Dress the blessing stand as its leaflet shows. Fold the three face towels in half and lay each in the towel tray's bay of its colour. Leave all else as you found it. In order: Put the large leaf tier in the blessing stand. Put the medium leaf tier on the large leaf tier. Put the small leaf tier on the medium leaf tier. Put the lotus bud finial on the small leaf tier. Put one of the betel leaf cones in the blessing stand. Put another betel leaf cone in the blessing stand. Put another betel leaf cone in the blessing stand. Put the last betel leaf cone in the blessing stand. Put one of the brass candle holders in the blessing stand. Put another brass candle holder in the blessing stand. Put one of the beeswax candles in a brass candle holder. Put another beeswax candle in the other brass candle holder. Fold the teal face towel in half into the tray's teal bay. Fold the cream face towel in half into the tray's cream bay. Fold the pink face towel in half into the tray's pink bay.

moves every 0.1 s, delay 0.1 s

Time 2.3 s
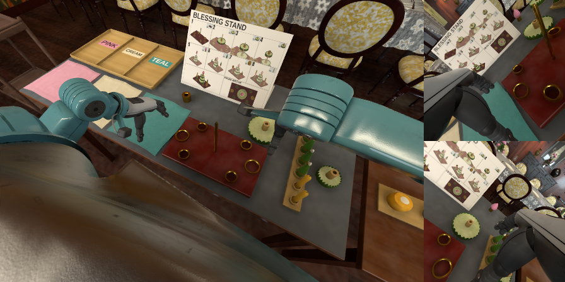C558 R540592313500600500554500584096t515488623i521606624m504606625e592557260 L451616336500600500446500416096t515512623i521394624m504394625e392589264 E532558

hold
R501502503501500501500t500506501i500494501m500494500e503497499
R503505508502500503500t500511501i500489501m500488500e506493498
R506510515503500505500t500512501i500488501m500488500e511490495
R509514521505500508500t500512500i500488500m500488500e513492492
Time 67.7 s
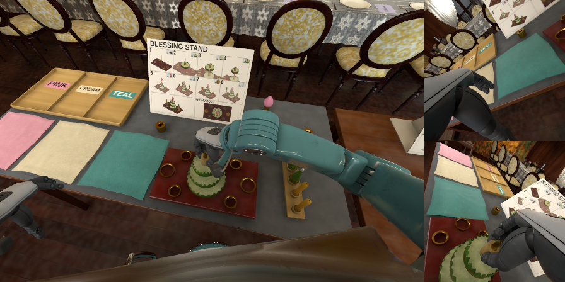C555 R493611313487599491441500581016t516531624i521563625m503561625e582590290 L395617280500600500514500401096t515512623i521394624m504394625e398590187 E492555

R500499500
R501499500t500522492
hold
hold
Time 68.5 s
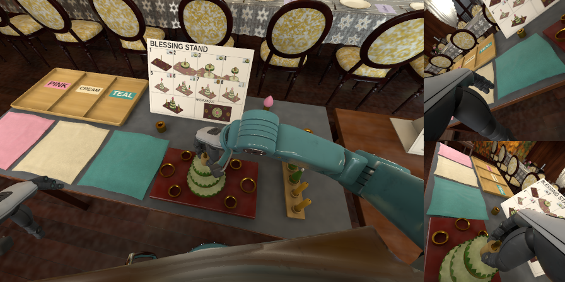C555 R493611313487599491441500581016t516531624i521563625m503562625e582590290 L395617280500600500514500401096t515512623i521394624m504394625e398590187 E492555

Rt500499500i500501500m500501500
Rt500499500i499502500m500502500
Rt500499500i500502500m500503500
Rt500498500i500502500m500503500
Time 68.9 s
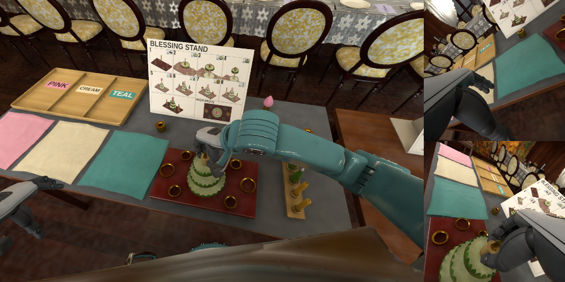C555 R493611313487599491441500581021t516528625i521565626m503563626e582590290 L395617280500600500514500401096t515512623i521394624m504394625e398590187 E492555

Rt499492500i500509500m500509500
Rt499488500i500513500m501513500
Ri500510500
Ri500504500
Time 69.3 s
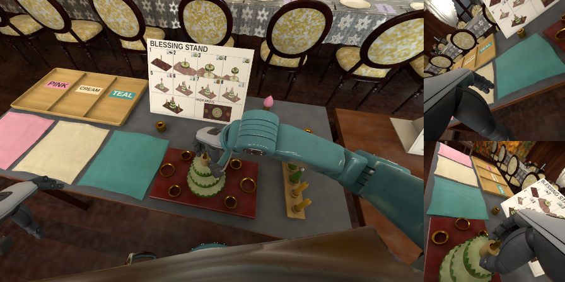C555 R493611313487599491441500581036t515521625i521573626m503572626e582590290 L395617280500600500514500401096t515512623i521394624m504394625e398590187 E492555

hold
hold
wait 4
R504493502t500496500i500504500m500504500
R508486504t500490500i500510500m500510500
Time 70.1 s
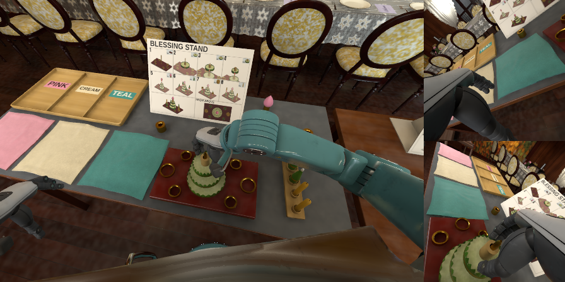C555 R493611313487599491441500581047t515516625i521577626m504578626e582590290 L395617280500600500514500401096t515512623i521394624m504394625e398590187 E492555

R514477507t500489500i500511500m500511500
R519471510
R524472515500501500500
R528478519500503501500
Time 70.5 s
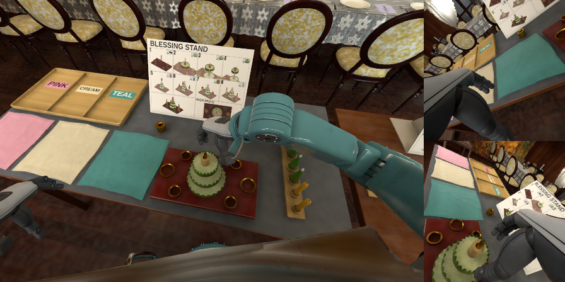C555 R499602316487599491441500581068t515505625i521588626m504589626e586585293 L395617280500600500514500401096t515512623i521394624m504394625e398590187 E492555

R530487521499508503500e524491492
R531495522498513504500
R534502525498516505500
R536504528498516505500
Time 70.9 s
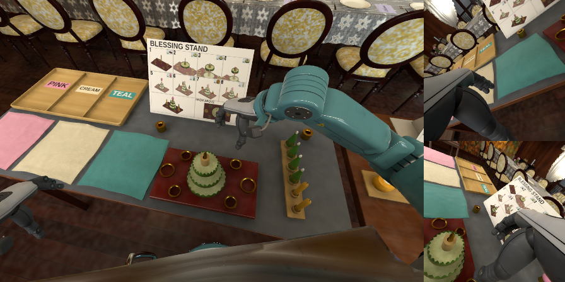C555 R511596324483598491450499587070t515504625i521589626m504589626e596580290 L395617280500600500514500401096t515512623i521394624m504394625e398590187 E492555

R538505528498516505500
R537505528498516505500
R536506529498516504500
R535507531499516504500e511497488
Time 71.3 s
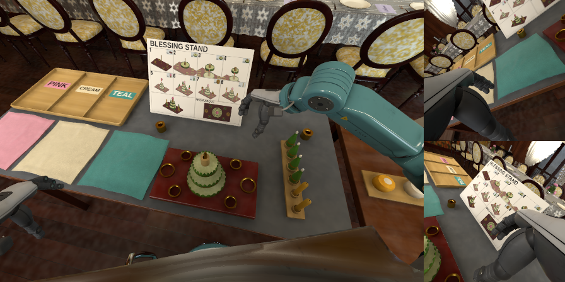C555 R526598336473596493472499596070t515504625i521589626m504589626e607576283 L395617280500600500514500401096t515512623i521394624m504394625e398590187 E492555

R533508533499515504500e507500491
R530509534499515504500
R527510536500516504500
R524511537501516504500
